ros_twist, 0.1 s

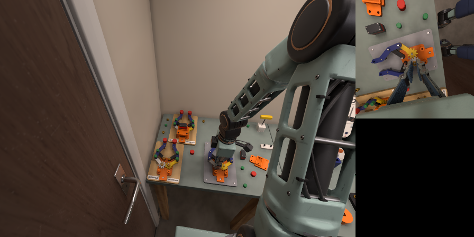R 397 23 857, 0 0 -100, -100 0 0, 12. Base. Camera -1 146 1537, 68 10 -73, 14 -99 0

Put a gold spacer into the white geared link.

twist: {linear: {x: 0.002, y: -0.009, z: -0.023}, angular: {x: 0.00, y: 0.00, z: 0.00}}
gripper: {position: 0.008}
cmd_vel: {linear: {x: 0.000, y: 0.000}, angular: {z: 0.00}}
